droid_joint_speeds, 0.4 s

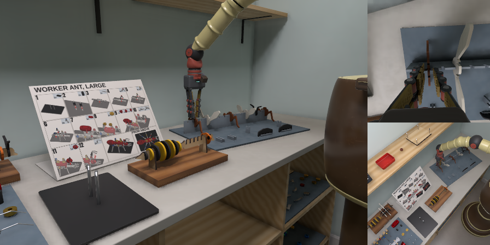R joints -28 51 28 53 0 48 18, 689 347 98, 0 0 -100, 17 -99 0, 20. Torso joints 352. Base. Camera -431 849 338, 90 -36 -23, -37 -93 0

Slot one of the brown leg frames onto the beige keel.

[0.00, 0.02, 0.00, -0.01, 0.00, -0.01, 0.00, 0.85, 0.000, 0.000, 0.000, 0.000]
